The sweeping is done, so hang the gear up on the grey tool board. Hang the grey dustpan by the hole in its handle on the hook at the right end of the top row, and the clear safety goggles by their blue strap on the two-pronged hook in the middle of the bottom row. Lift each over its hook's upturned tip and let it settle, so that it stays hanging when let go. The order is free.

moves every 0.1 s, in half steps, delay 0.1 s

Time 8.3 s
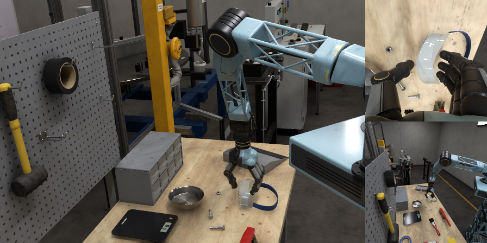C521 R542722633500600500592500461057t500459676i530539678m500539678r470540678e528555572

Rt500505500i500495500m500495500r500495500
Rt500505500i500495500m500495500r500495500
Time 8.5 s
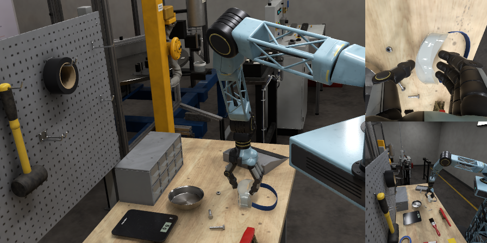C521 R542722632500600500592500461052t500461676i530537678m500536678r470537678e528555572

Rt500499500i500500499m500495500r500500499
Rm500495500
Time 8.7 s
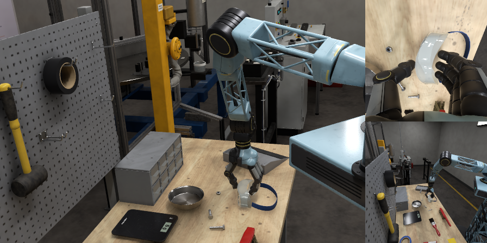C521 R542722632500600500592500461048t500462676i530536678m500533678r470536678e528555572

Rm500495500
Rm500495500
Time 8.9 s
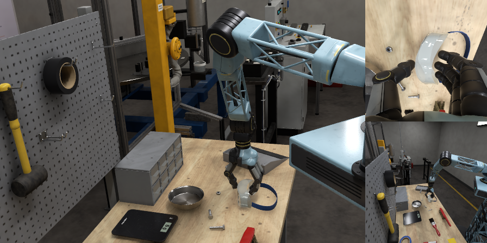C521 R542722632500600500592500461045t500461676i530537677m500530678r470537677e528555572

Ri500501501m500495500r500501501
Rm500495500
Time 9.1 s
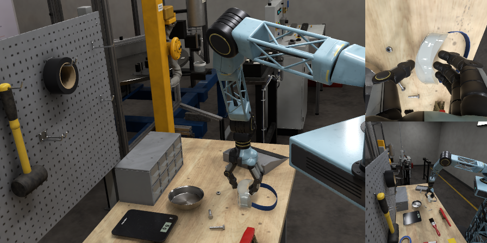C521 R542722632500600500592500461043t500461676i530537678m500527678r470537678e528555572

Rm500495500
Rm500495500
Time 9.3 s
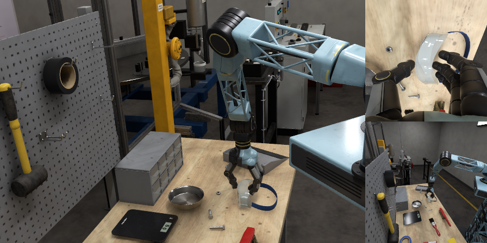C521 R542722632500600500592500461040t500461676i530538678m500524678r470538678e528555572

Ri500499500m500499500r500499500
Rt500506499i500497499m500498499r500497499
Rt500511498i500494499m500496498r500494499
R500498500t500515497i500493499m500493498r500493499
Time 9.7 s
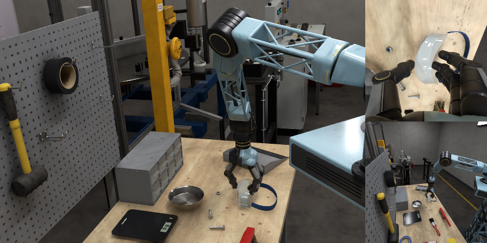C521 R542722632500600500592500461038t500462676i530536678m500523678r470536678e528555572

R500482500t500513497m500493498
R500460500t500513497i500492499m500491498r500492499
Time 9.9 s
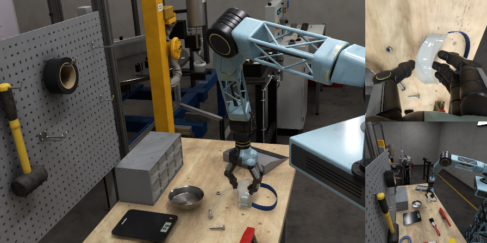C521 R542722632500600500592500461036t500463676i530536678m500523678r470536678e527554572

R500430500
R499408498501498498500t500513497
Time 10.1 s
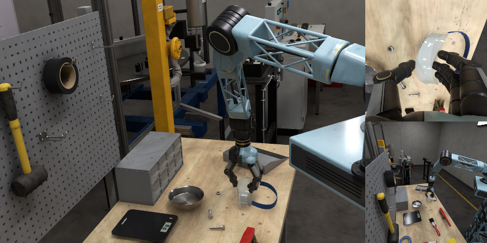C521 R542717633500600500592500461036t500463676i530535678m500523678r470535678e528548570

R492394493506490495500
R486396485509482492500e476420431
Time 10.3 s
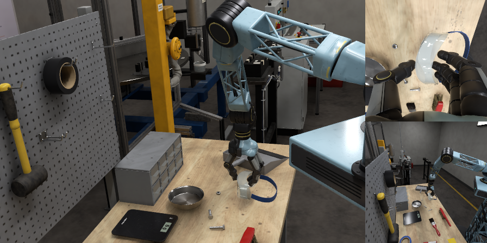C521 R542707632500600501592500462036t500463676i530535678m500523678r470535678e527540565

R479414479513474491500e470434425
R474440476516468488500e467452426
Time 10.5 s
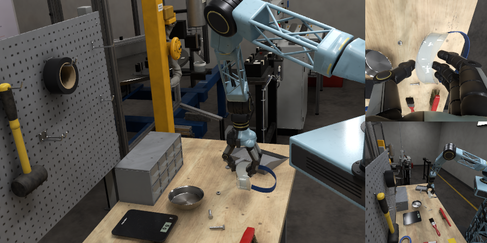C521 R540698631502600504594500467036t500463676i530535678m500523678r470535678e526535562

R472462475517466486500
R470472475517466486500
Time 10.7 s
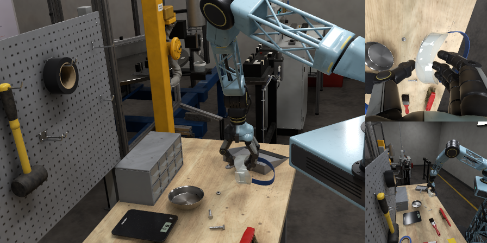C521 R537690628506599512598497481036t500463676i530535678m500523678r470535678e521528551

R472476475518466487500
R472478473518466487500
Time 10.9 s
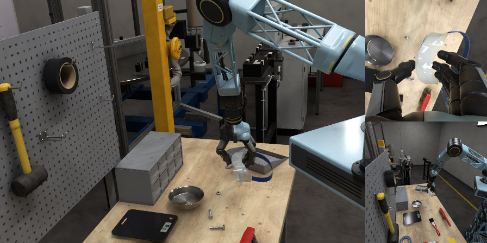C521 R535689627508598517599494489036t500463676i530535678m500523678r470535678e520526548

R474478474518466487500
R472478473518466489500
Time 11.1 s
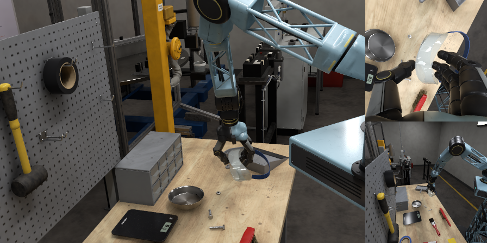C521 R532686624510596524599490501036t500463676i530535678m500523678r470535678e518523542

R470476473518466489500
R473478471518466489500
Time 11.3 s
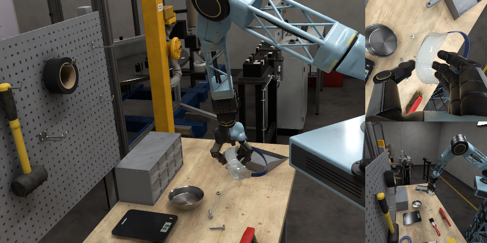C521 R529684622510594532598485513036t500463676i530535678m500522678r470535678e517520538

R469476472518466489500
R469476470518466489500
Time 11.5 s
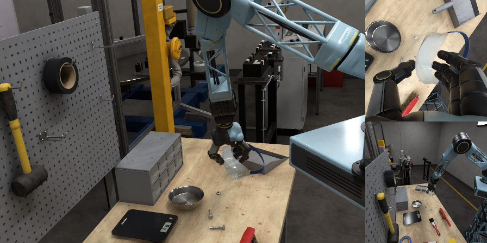C521 R525681618509591541594479526036t500463676i530535678m500522678r470535678e517517531

R467474470518466489500
R468474468518466489500
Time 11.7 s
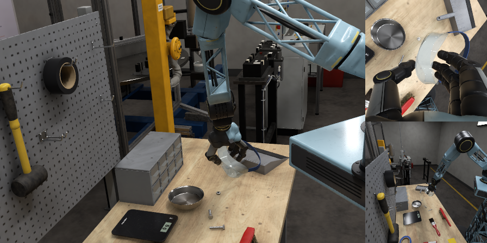C521 R522679616508589546591474534036t500463676i530535678m500522678r470535678e516516529

R466476467518466489500
R464476467518466489500
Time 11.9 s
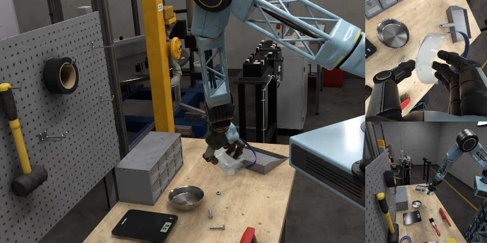C521 R518675612505584554583467545036t500463676i530535678m500522678r470535678e515513522

R464474467519466491500
R466472465519466491500
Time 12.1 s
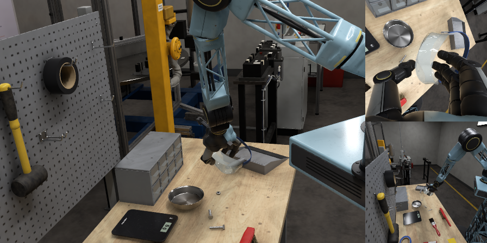C521 R515673610502582558577462551036t500463676i530535678m500522678r470535678e515513519

R464474465519466491500
R460474465520466489500
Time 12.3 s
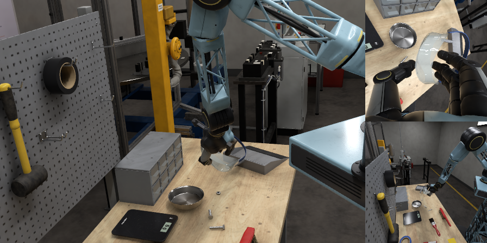C521 R510670605496576564567455558036t500463676i530535678m500522678r470535678e514511512

R461476464519466491500e483506437
R461474464519468491500e486506440
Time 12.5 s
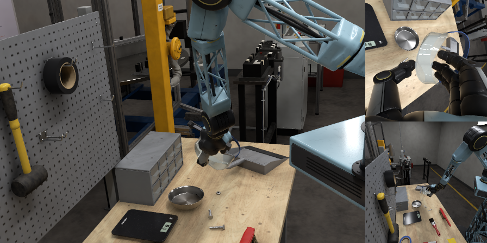C521 R506667602490572569558448563036t500463676i530535678m500522678r470535678e512511505

R461476462521468492500e489506445
R459476463521466494500e489508445
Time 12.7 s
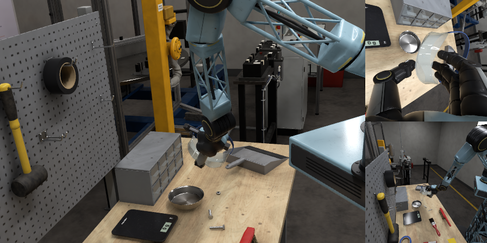C521 R502664598485568572549442565036t500463676i530535678m500522678r470535678e511511500

R459476463521466494500e489512445
R457474462523466494500
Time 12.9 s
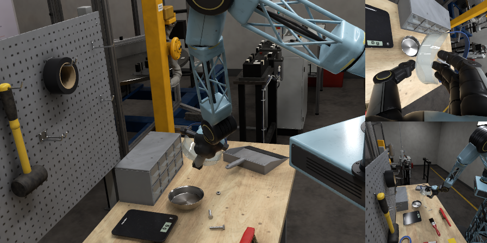C521 R497662594477563574539436566036t500463676i530535678m500522678r470535678e510512494

R457476461523466494500
R456478458523466494500
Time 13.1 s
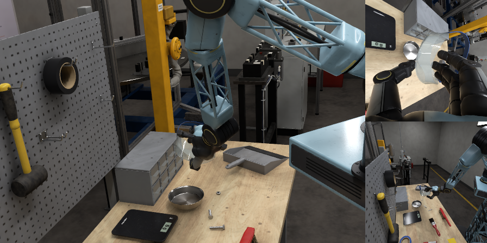C521 R493659591471559576532431566036t500463676i530535678m500522678r470535678e510513491

R453478459524468497500
R452478459523468498500
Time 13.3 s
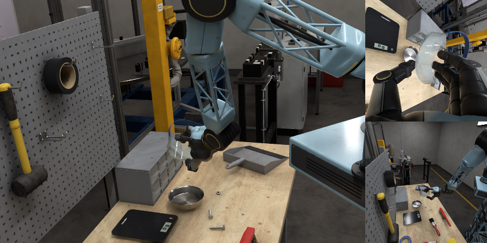C521 R487656586461552576520424562036t500463676i530535678m500522678r470535678e508515484

R452478457525468499500e485530446
R452478457525468499500e485534444
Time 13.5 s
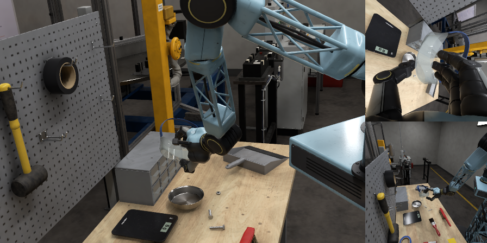C521 R482654581453547575512419558036t500463676i530535678m500522678r470535678e507518478

R450480456525468499500e485538446
R448480456525468501500e487540452
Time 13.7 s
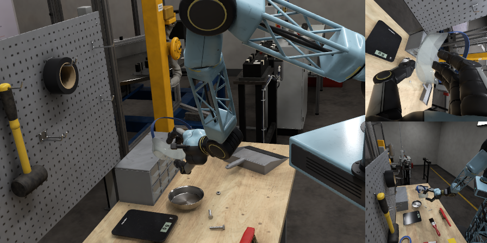C521 R478652578447542574507415553036t500463676i530535678m500522678r470535678e506520475

R446482455526468503500e485546452
R446484455527470506500e483552449
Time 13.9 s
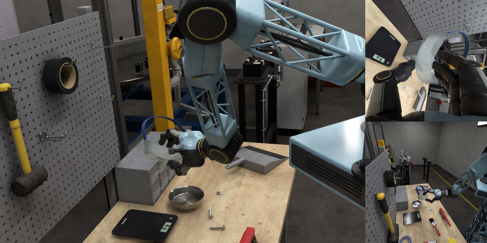C521 R472650573439536571501411546036t500463676i530535678m500522678r470535678e505523470

R443484452527470506500e484558454
R443486452527470508500e484560454
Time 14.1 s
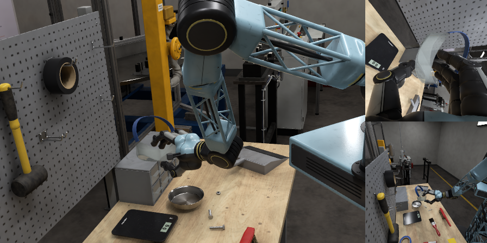C521 R467648568431528567498407537036t500463676i530535678m500522678r470535678e503528465

R443488452528470510500
R443490452528470510500
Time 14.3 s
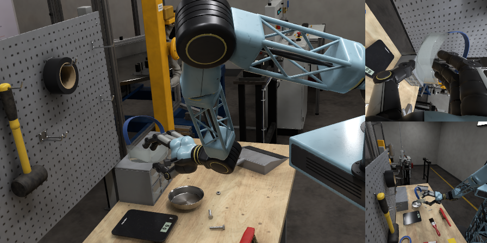C521 R460646563424521561496404528036t500463676i530535678m500522678r470535678e502533460

R441492452528472512500
R437492452527472514500e487576467
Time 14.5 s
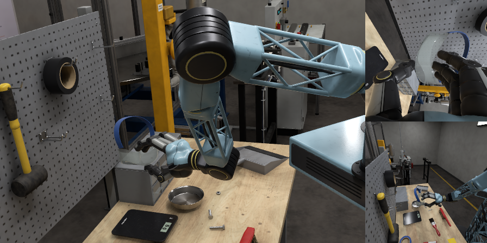C521 R453645556416511553497401515036t500463676i530535678m500522678r470535678e500543455

R424492453525474515500e490572470
R411490455523478515500e493560475
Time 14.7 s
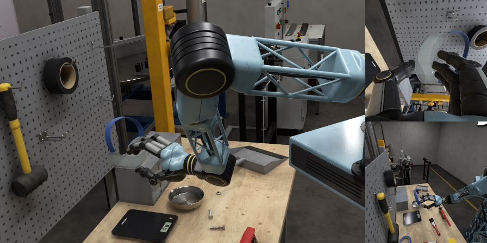C521 R447644553412504547500400508036t500463676i530535678m500522678r470535678e499547453

R408490467516484511500e496536486
R415488477508490507500e498516491
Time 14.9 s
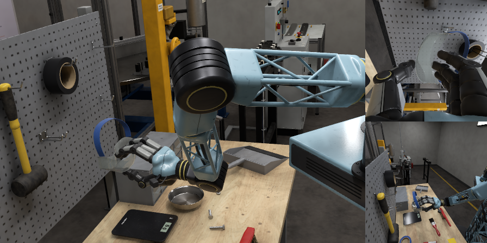C521 R438643547408496540504400500036t500463676i530535678m500522678r470535678e499553450

R434490489503496503500
R456492493
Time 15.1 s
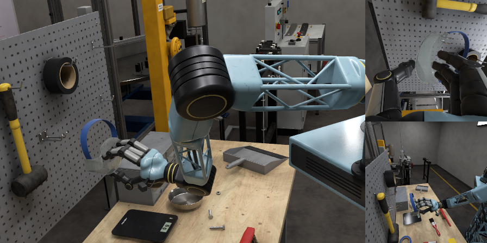C521 R427641544407492536507400496036t500463676i530535678m500522678r470535678e498555449

R478496498
hold
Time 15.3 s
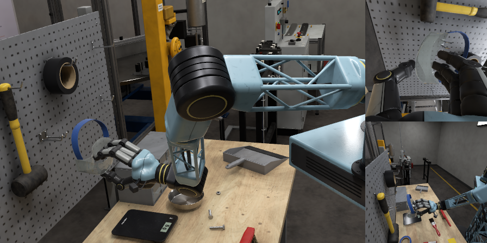C521 R424641544407491536508400496036t500463676i530535678m500522678r470535678e498555449

hold
hold
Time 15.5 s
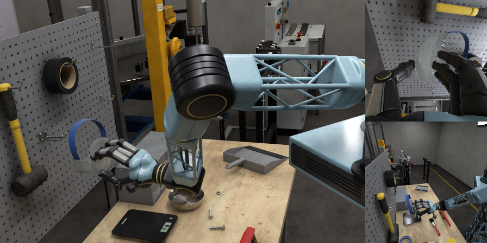C521 R423641544407492536507400496036t500463676i530535678m500522678r470535678e499555449

hold
R485502502501500502500
R466506503
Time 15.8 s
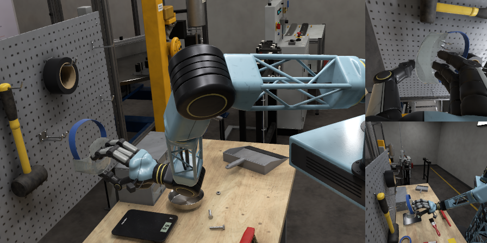C521 R423641544407492536507400496036t500463676i530535678m500522678r470535678e498555450

R449510504501500504500
R439512503501500504500
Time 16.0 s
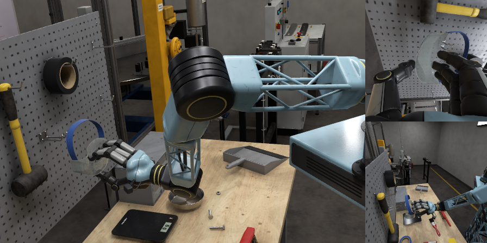C521 R418642544407490536509400495036t500463676i530535678m500522678r470535678e498557451

R434516504501502504500e492532514
R437518502503502505500e492536512
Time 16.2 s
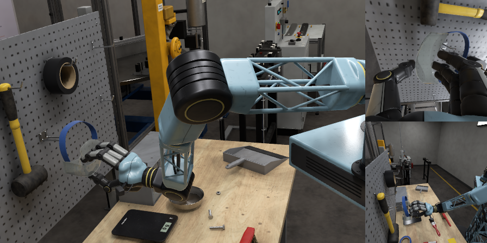C521 R411643545407488536511401495036t500463676i530535678m500522678r470535678e497560453

R453524503503500505500e491544510
R472532502501500504500
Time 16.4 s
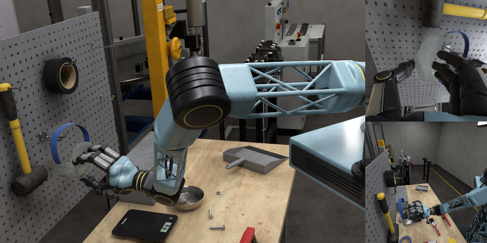C521 R405645545408486536513401494036t500463676i530535678m500522678r470535678e496565454

R489534503
R496530501499500502500
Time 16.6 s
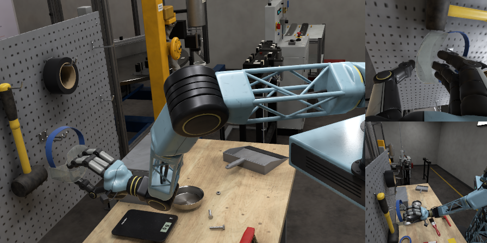C521 R403648545408485536514401494036t500463676i530535678m500522678r470535678e495567455

R500514500
hold
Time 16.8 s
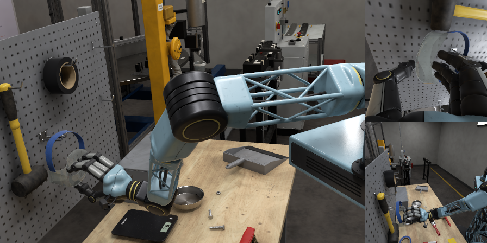C521 R402652545408484536515401494036t500463676i530535678m500522678r470535678e495571456

R502498501
hold
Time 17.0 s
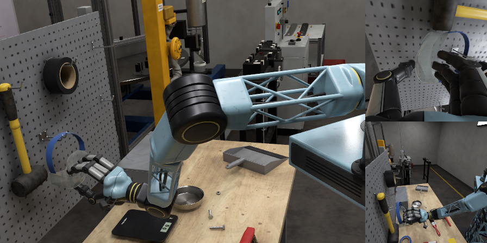C521 R402652545408484536515401494036t500463676i530535678m500522678r470535678e495571456

R500500500
R500502500
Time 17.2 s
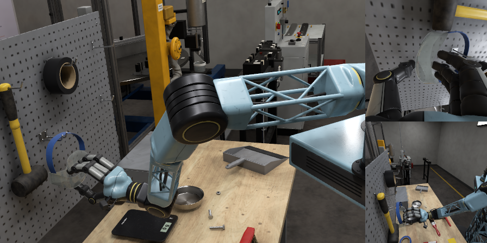C521 R402652545408484536515401494036t500463676i530535678m500522678r470535678e495571456

R500504500t500509498i500494498m500494498r500494498
R502504501t500503500i500498500m500498500r500498500
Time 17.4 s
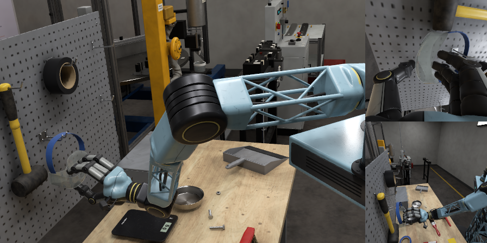C521 R402652545408484536515401494036t500463676i530535678m500522678r470535678e495571456

Rt500499500i500501500m500501500r500501500
hold
